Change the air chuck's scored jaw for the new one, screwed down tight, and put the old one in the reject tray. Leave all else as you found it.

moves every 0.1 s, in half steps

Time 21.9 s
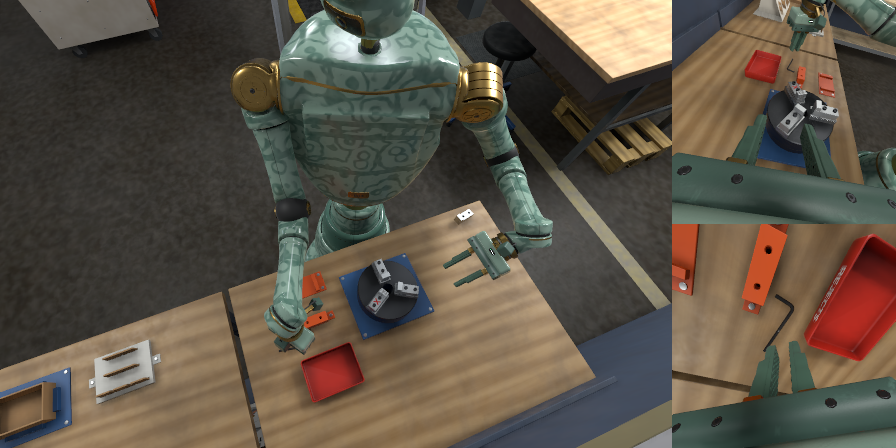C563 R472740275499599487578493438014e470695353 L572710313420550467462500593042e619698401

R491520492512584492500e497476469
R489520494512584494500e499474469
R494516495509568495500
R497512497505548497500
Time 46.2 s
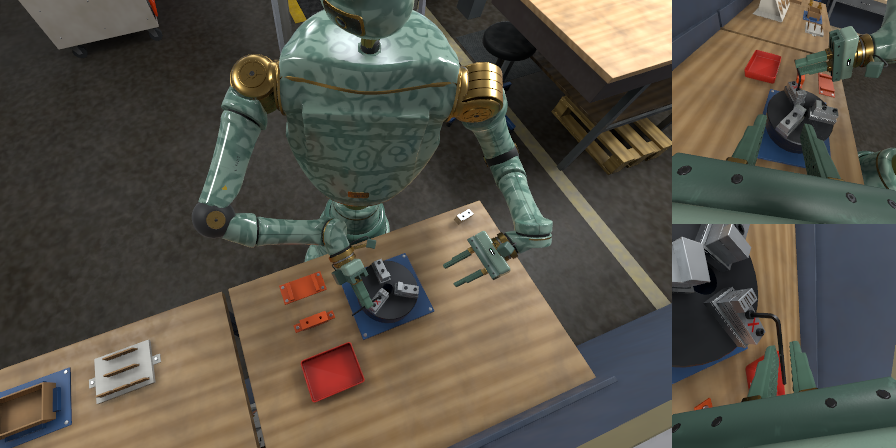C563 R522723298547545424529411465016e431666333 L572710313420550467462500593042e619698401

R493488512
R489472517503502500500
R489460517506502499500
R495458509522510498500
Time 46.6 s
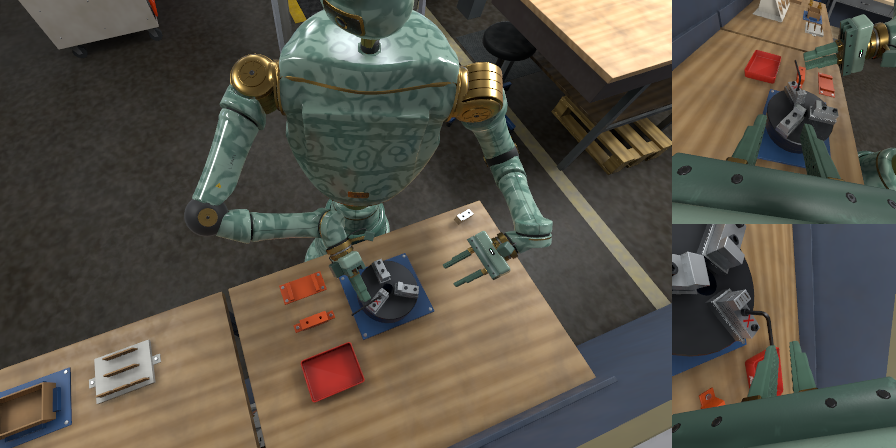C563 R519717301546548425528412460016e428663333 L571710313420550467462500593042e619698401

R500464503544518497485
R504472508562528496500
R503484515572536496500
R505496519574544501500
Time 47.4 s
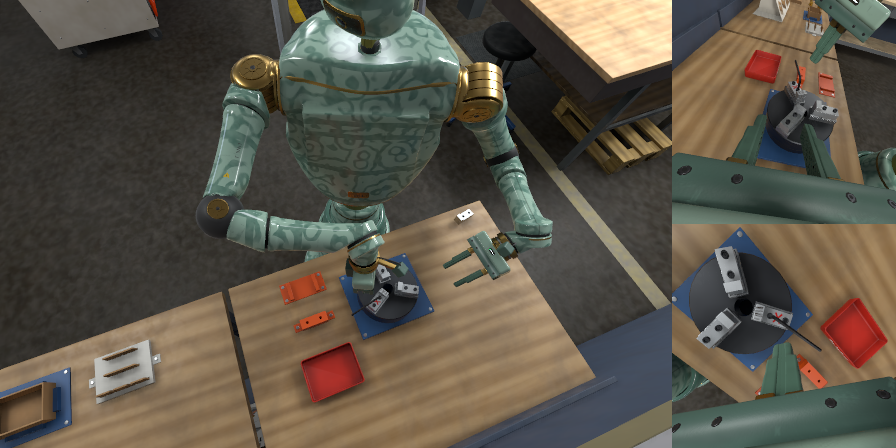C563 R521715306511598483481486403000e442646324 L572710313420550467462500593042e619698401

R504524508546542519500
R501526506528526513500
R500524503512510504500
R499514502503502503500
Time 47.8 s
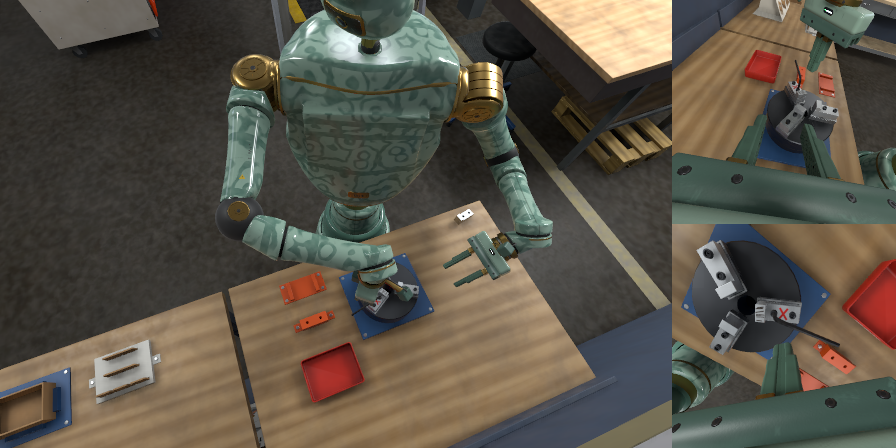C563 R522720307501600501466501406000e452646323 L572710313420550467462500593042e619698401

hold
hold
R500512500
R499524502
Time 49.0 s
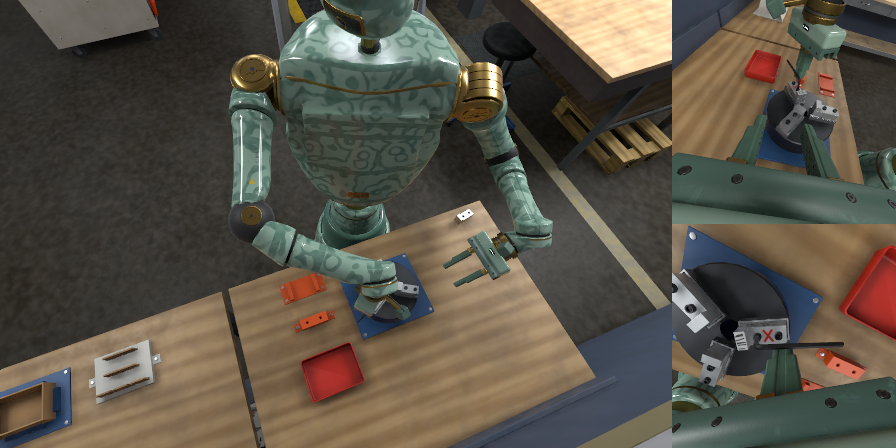C563 R524727300501600501447501415000e456652324 L572710313420550467462500593042e619698401

R538498472498536499500
R549498483498542499500
R554498503500544500500
R553500520499546502500e552490506
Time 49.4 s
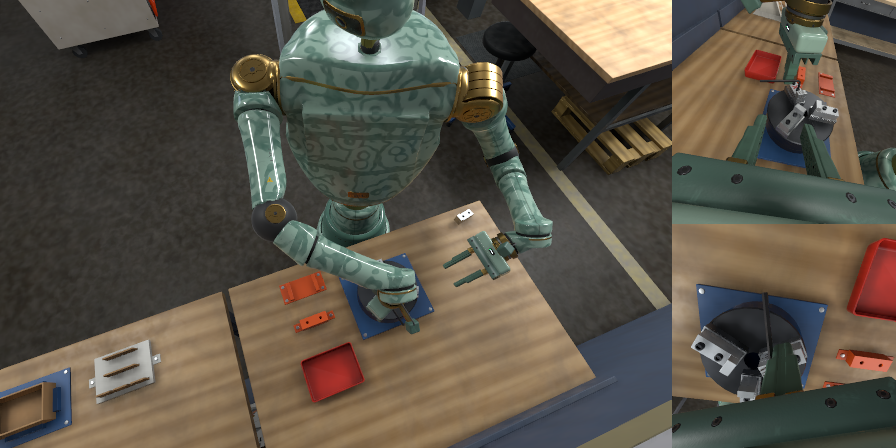C563 R534727298501600501424502435000e468652325 L572710313420550467462500593042e619698401

R540500537497546500500
R524498550498544499500
R502498555498544499500
R483498553500546500500
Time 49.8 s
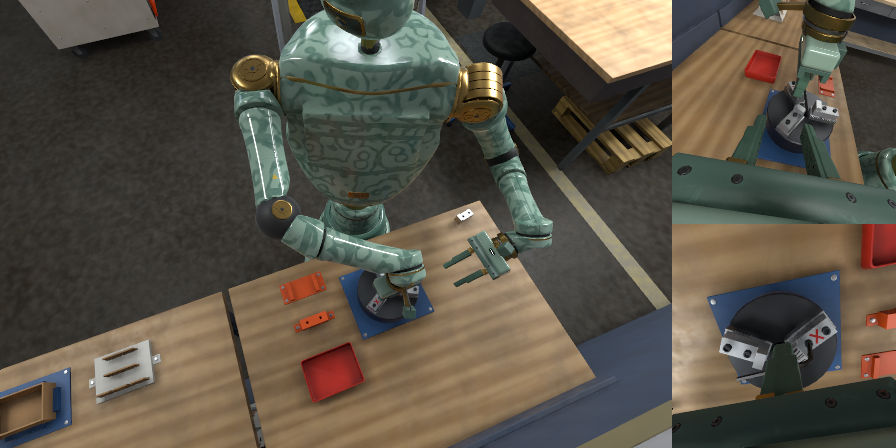C563 R538727309501600500407501464000e470649324 L572710313420550467462500593042e620698401

R463498542500546500500
R450498527502546501500
R444500506503546500500
R444500486502546501500
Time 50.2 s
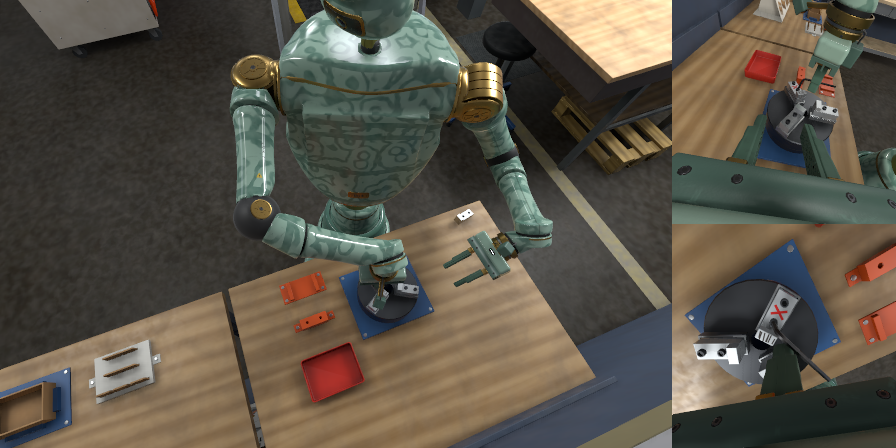C563 R527727312502600500400502498000e461645323 L572710313420550467462500593042e620698401

R455500466500544500500
R471500453500544500500e486490499
R493498445502546501500
R513498446502546501500
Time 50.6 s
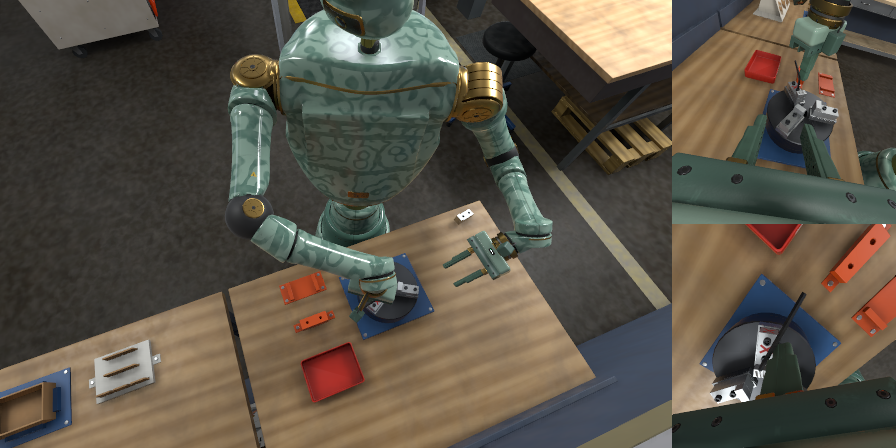C563 R523727302501600501405501532000e457644322 L571710313420550467462500593042e619698401

R532498457500544500500
R547498471497544500500
R556498491497546500500
R555500511500544500500
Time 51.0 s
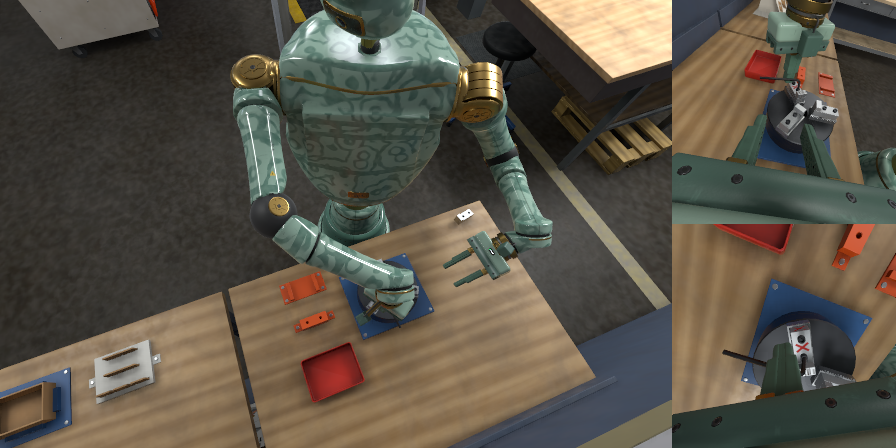C563 R533727298501600501422500562000e469645323 L572710313420550467462500593042e619698401

R546500532500544500500
R532498546498544499500e522480502
R512498556498544499500
R490498557500546500500
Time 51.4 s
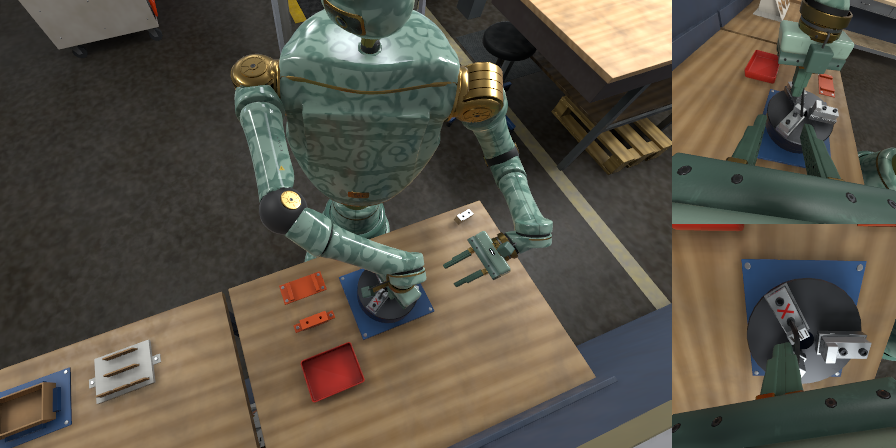C563 R538727308501600500446500584000e474642324 L572710313420550467462500593042e619698401

R470498547500546500500
R454500535502546501500
R445500515502546501500
R443498495500546500500
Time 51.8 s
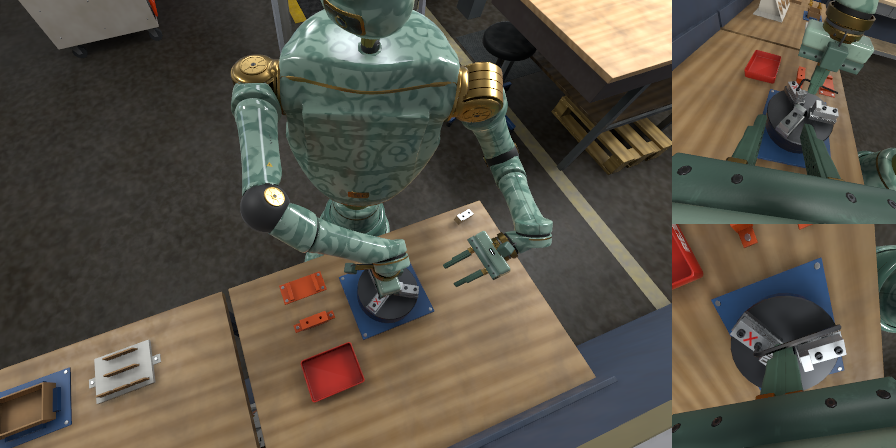C563 R529727313501600500478500598000e467636322 L572710313420550467462500593042e619698401

R450498473500544500500
R463500457502544501500e481492498
R483500448502546501500e503498500
R505498445500544500500
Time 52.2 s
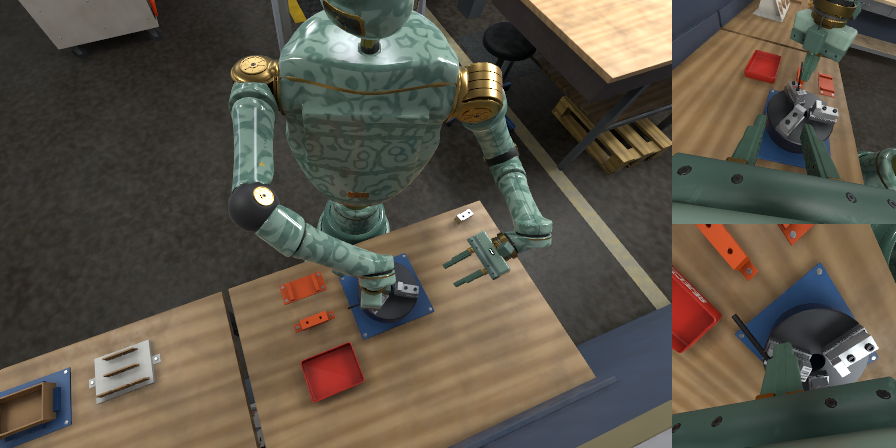C563 R523727303501600501512499599000e462634322 L572710313420550467462500593042e619698401

R526498452500544500500
R542500464500546500500
R552498483499546502500e549526509
R556498504499544502500e540526511
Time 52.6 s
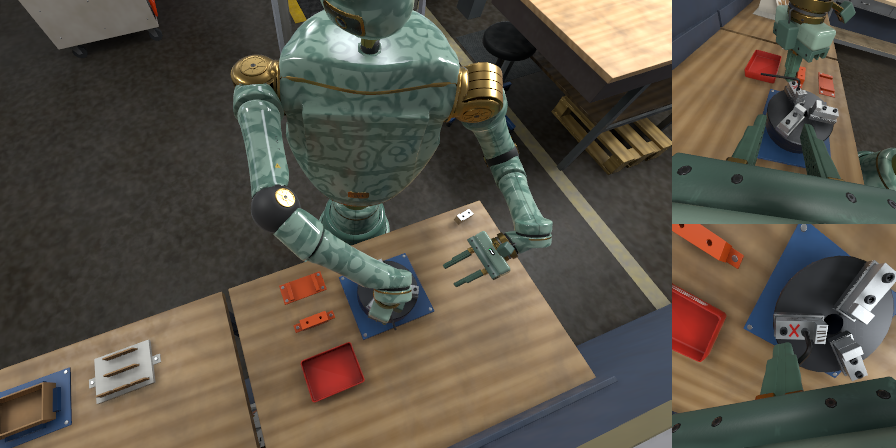C563 R532727298500600501545499589000e471638323 L572710313420550467462500593042e619698401

R550500524498544499500e532518508
R539500541498544499500e519508505
R520500552500546500500e500500500
R500500557500546500500
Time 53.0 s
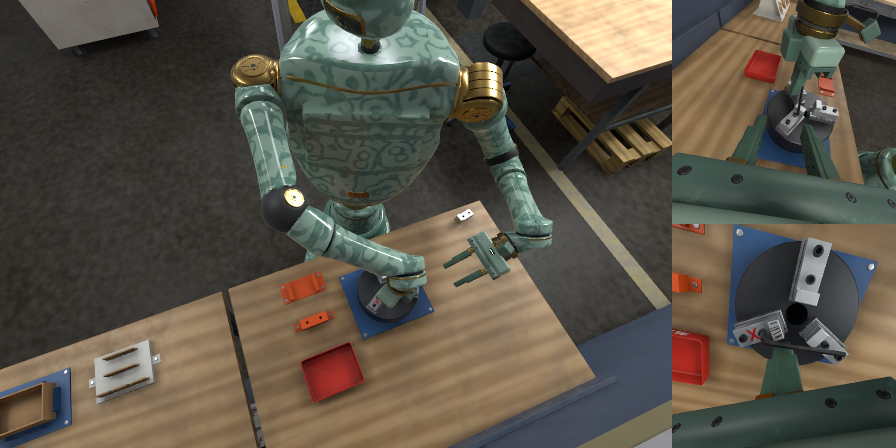C563 R538727307501600501572499569000e475640324 L572710313420550467462500593042e619698401

R477498551499546502500
R459498541500544500500
R448500523500546500500
R443500503500546500500
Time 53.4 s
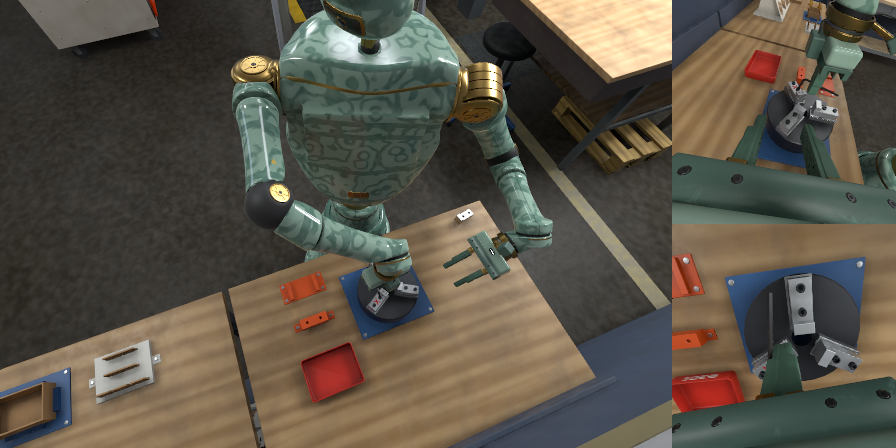C563 R530727314501600500591499541000e469634323 L572710313420550467462500593042e620698401

R448500481502546501500
R458498463502544501500
R475498452500544500500
R494500447500544500500
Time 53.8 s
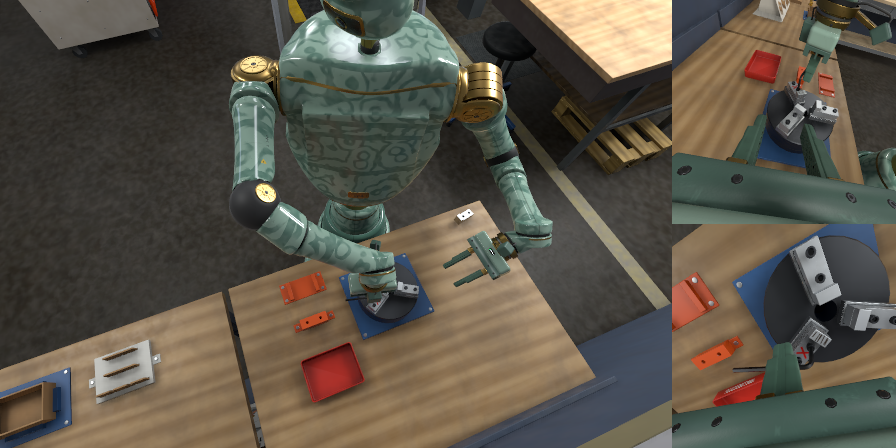C563 R522727305501600501600499509000e463632322 L572710313420550467462500593042e620699401

R519500448500546500500
R537498458500546500500e535530505
R550498476500544500500e539530509
R553500494499544502500e542530511
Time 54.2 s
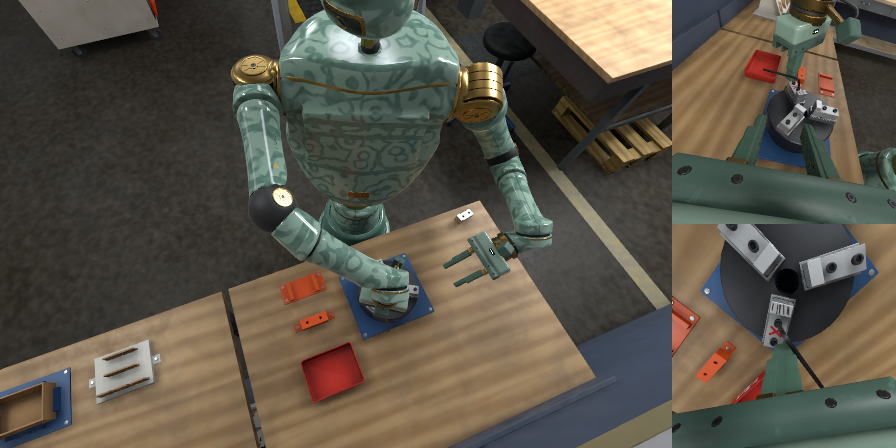C563 R531727298501600502597500475000e470637323 L572710313420550467462500593042e619698401

R553500514497544500500e534528509
R546500529497542500500e525518507
R530500539498538499500e513504503
R516500544500534500500e499498502
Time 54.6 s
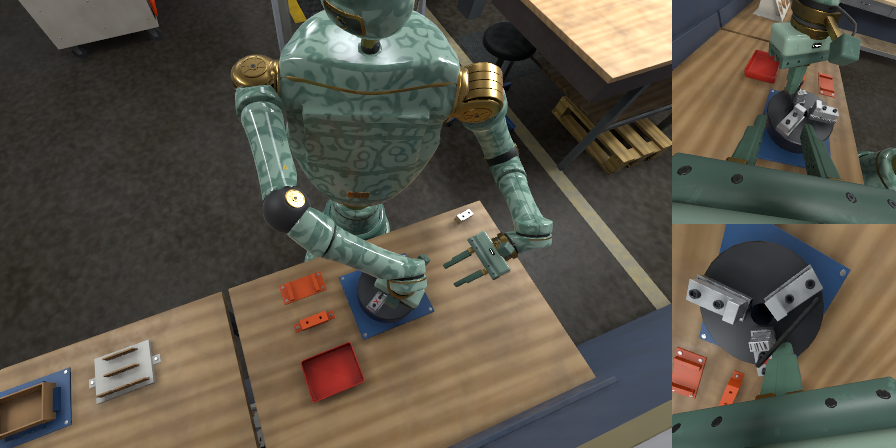C563 R539727304501600501585500447000e476641324 L572710313420550467462500593042e619698401

R504498537500528500500e494496498
R497498529500520500500
R495498519500514500500
R497494510500510500500
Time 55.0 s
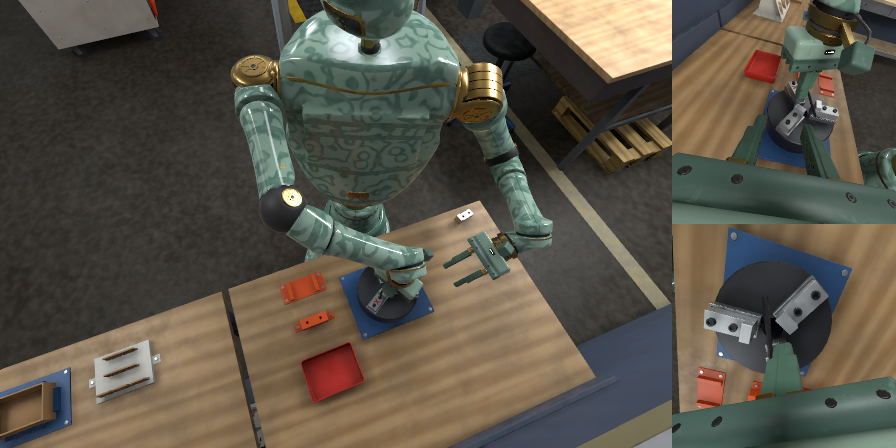C563 R538727309501600501576500435000e474640324 L572710313420550467462500593042e620698401

R499482502
R498470496499500502500
R488468493493500505500
R475474493488500511522
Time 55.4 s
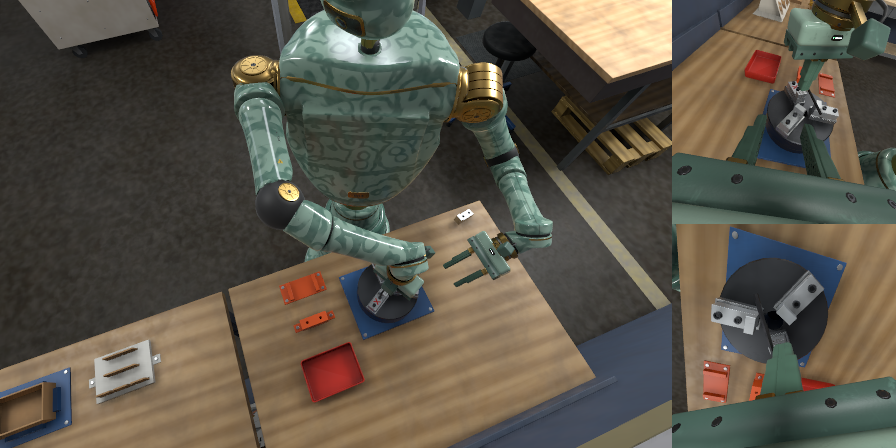C563 R537721308498600497575500434000e473635324 L572710313420550467462500593042e620698401

R469488493487500513500
R471498495488500511500
R481502498492500507500
hold
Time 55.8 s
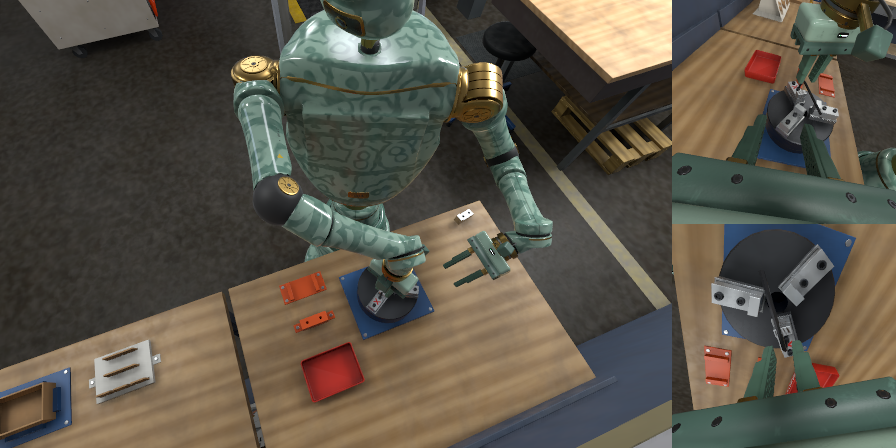C563 R532721308492599490575500434022e473631324 L572710313420550467462500593042e620698401

hold
hold
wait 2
R500506500498498499500
R501512498498494499500
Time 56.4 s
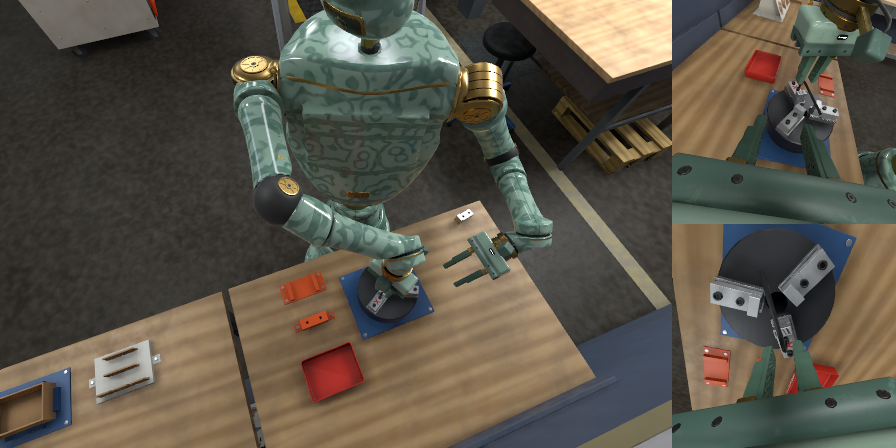C563 R532722308492599489576499435022e473631324 L572710313420550467462500593042e620698401

R501518498498494499500
R502522501
R502518501
R500508500
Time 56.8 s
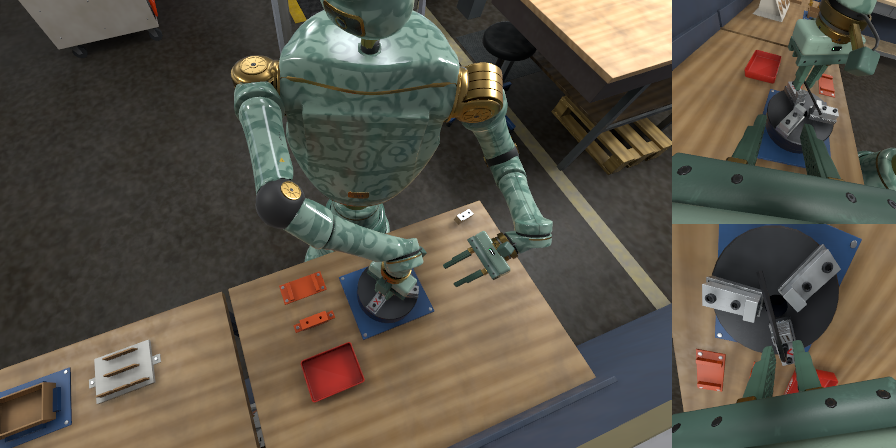C563 R532726307493599489577499437022e474634324 L572710313420550467462500593042e620698401

hold
hold
R500500500500500497478
hold
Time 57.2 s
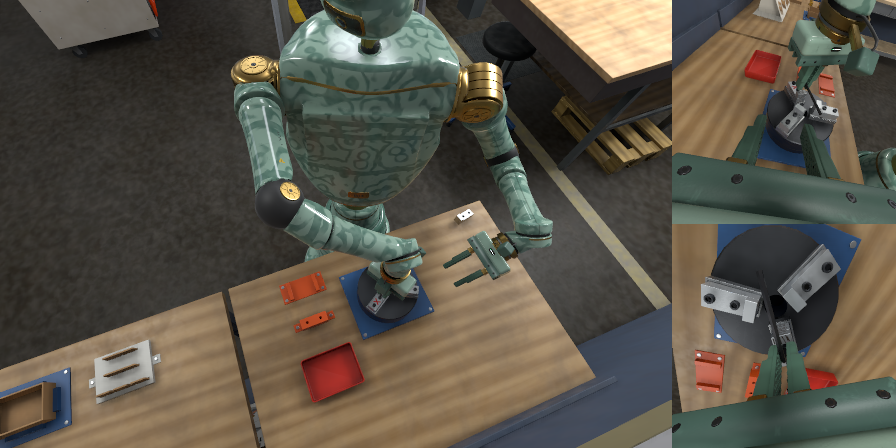C563 R532726307494599489577498437005e473634324 L572710313420550467462500593042e620698401

R499500502500500500500
hold
hold
hold
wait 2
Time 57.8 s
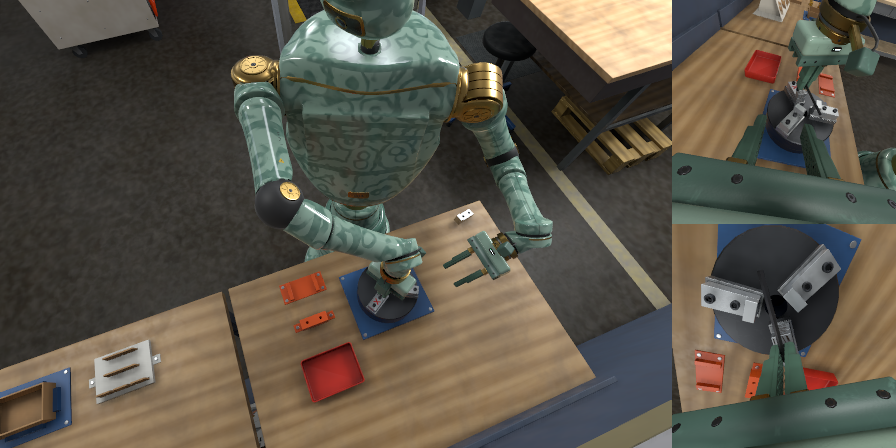C563 R532726307494599489577498437005e473634324 L572710313420550467462500593042e620698401

R499500502503484500500
R499500502506462499500
R496500502508436499500
R493500502511414499500
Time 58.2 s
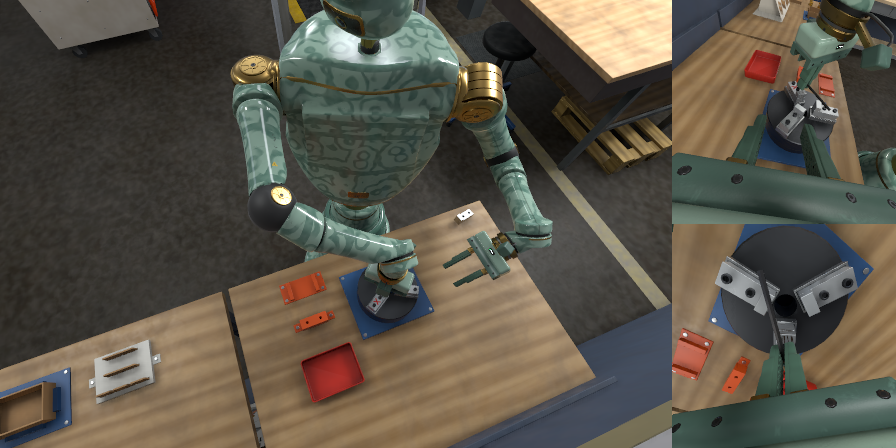C563 R531726307498600491595499468005e470636323 L571710313420550467462500593042e620698401

R492498501511402499500
R491498498513398500500
R491500498512396502500
R493500497507396503500
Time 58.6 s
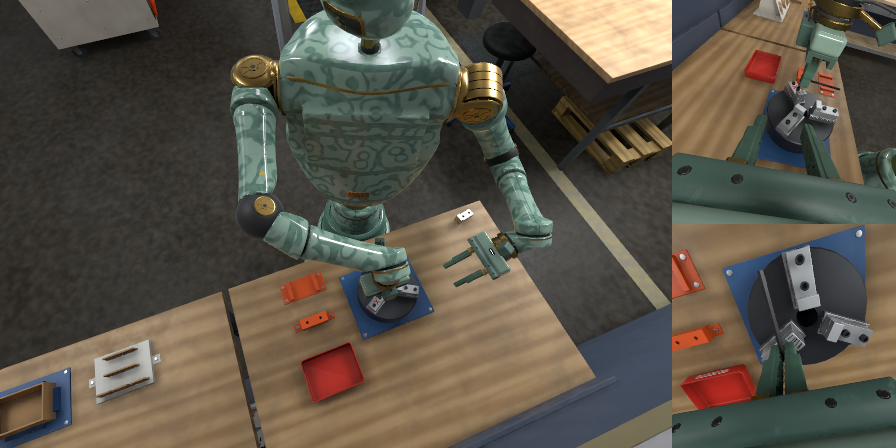C563 R530725307502600499591498542005e463643322 L572710313420550467462500593042e620698401

R494500495503398503500
R494500495502396501500
R495500493500396500500
R497500495499396502500
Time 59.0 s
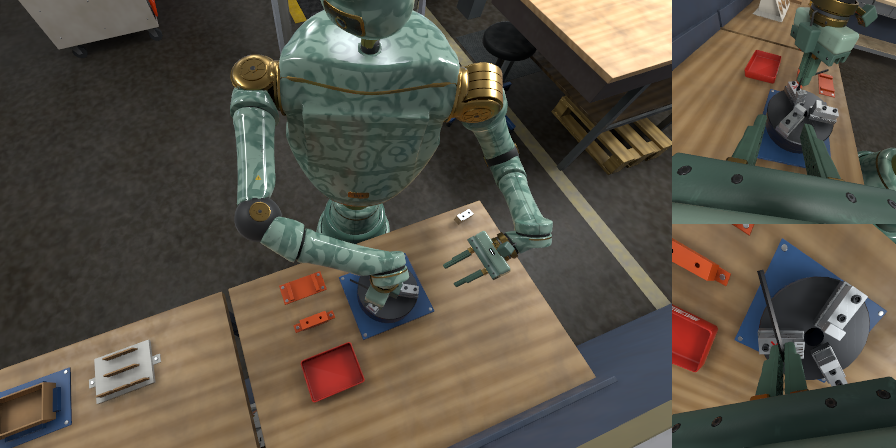C563 R529725306502600501535498594005e461648323 L572710313420550467462500593042e620698401

R498500493499396502500
R498500493500396500500e500512503
R501500493500398500500
R502500494498406499500
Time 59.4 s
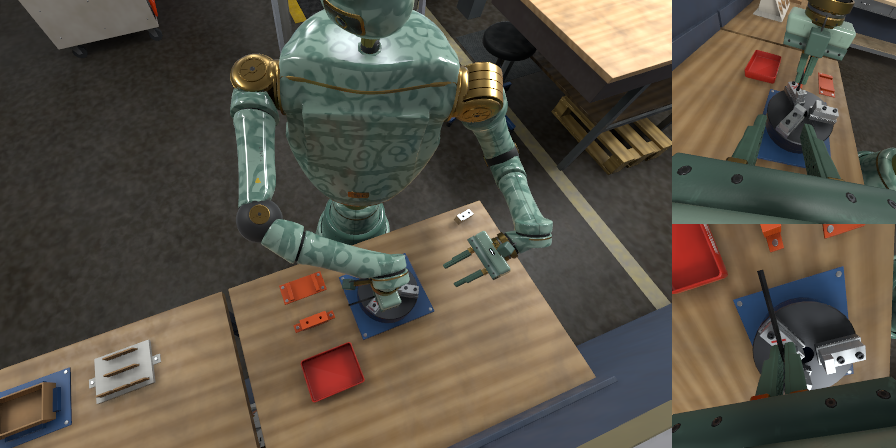C563 R529725304501600501469499595005e460651324 L572710313420550467462500593042e619698401

R501500496498426499500
R501500498500450500500
R501500498499474502500
hold
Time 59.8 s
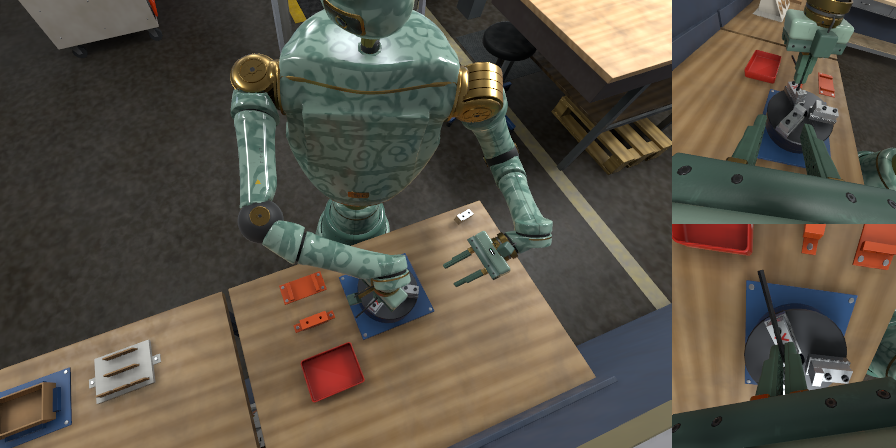C563 R529725304501600500434500575005e461653324 L572710313420550467462500593042e619698401

hold
R499500502500506500500
R499498502500510500500
R500496503500512500500
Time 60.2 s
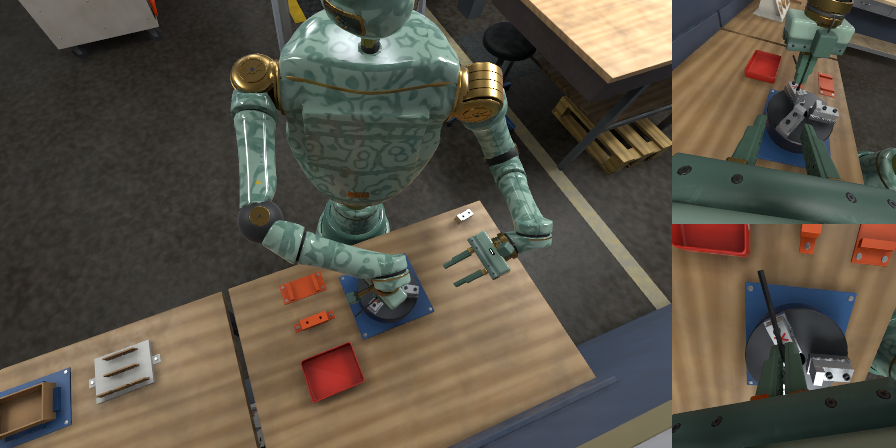C563 R529725304501600500437501578005e460653324 L572710313420550467462500593042e619698401

R499490502500510500500
R495478496500498500500
R492468488500484500500
R485482477500470500500
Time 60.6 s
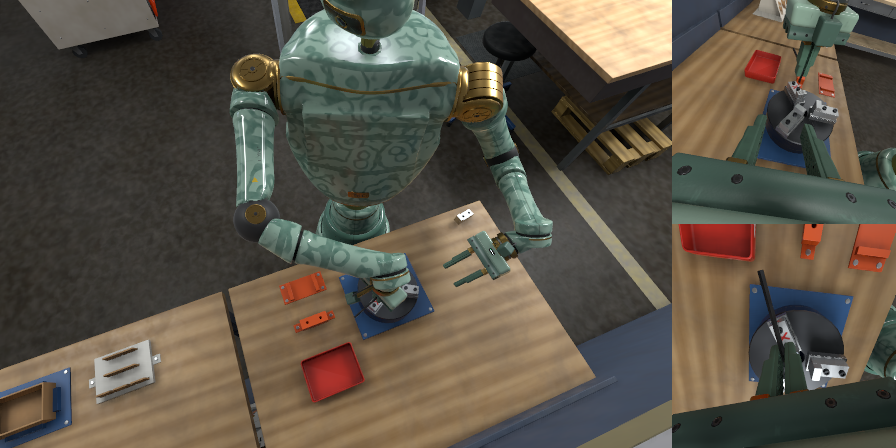C563 R528721302501600500433501574005e459650324 L572710313420550467462500593042e619698401

R481504472500464500500
R485516480500474500500
R493518492
R498512499
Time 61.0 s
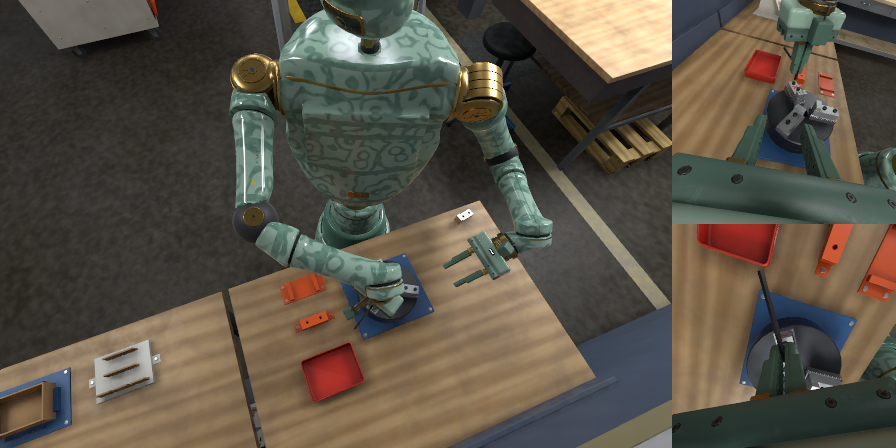C563 R525724298501600500423501563005e458653324 L572710313420550467462500593042e619698401

hold
hold
R500500500500498500500
hold
